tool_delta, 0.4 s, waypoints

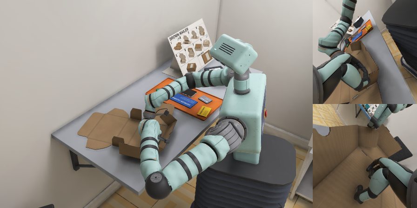R -41 1097 1206, 0 100 0, -40 0 -92, 30, tips 13 10 91, 13 69 91, 5 37 63. L 9 1023 1089, 0 100 0, -23 0 -97, 0, tips 15 -35 90, 16 -42 91, 5 -38 53. Base. Camera 1098, 0 59 81, 100 0 0

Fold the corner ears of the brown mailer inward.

R500499508501501500503t503499500i499503501m500500499 L452496505500500500501t502486491i503513490m500500500 B500500500
